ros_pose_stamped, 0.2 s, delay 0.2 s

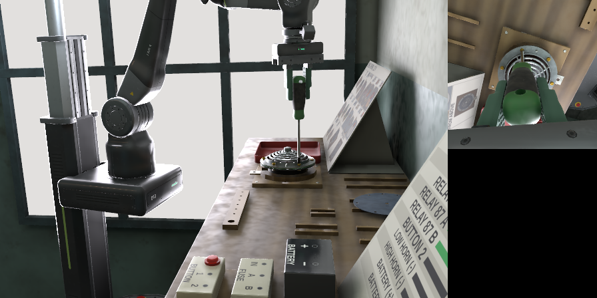R 603 -93 224, 1 0 -100, -82 -58 0, 31. Base. Camera 893 -1253 378, -38 90 -23, 92 38 -4
pose: {position: {x: 0.6029, y: -0.0933, z: 0.2240}, orientation: {x: -0.888, y: 0.459, z: -0.003, w: 0.001}}
gripper: {position: 0.0314}
base: {forward: 0.0000, left: 0.0000, turn_left: 0.000}

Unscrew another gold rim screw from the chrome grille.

pose: {position: {x: 0.6018, y: -0.0961, z: 0.2205}, orientation: {x: -0.999, y: 0.037, z: 0.000, w: 0.002}}
gripper: {position: 0.0214}
base: {forward: 0.0001, left: -0.0001, turn_left: 0.000}
